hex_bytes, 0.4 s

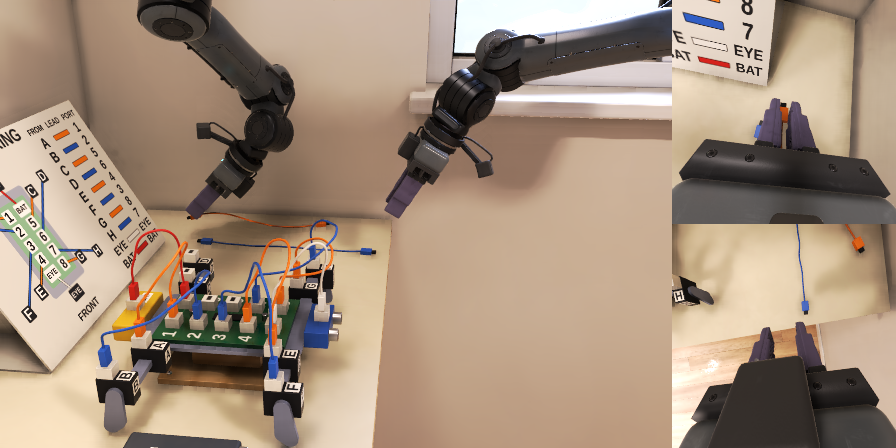R 100 388 1022, -50 87 6, 12 0 99, 31. L -262 445 1148, -69 72 5, 8 1 100, 13. Base. Camera 504, 0 38 92, 100 0 0

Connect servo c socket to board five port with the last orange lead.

800800800800800800AA68197CD7567FF619809FFF800800800
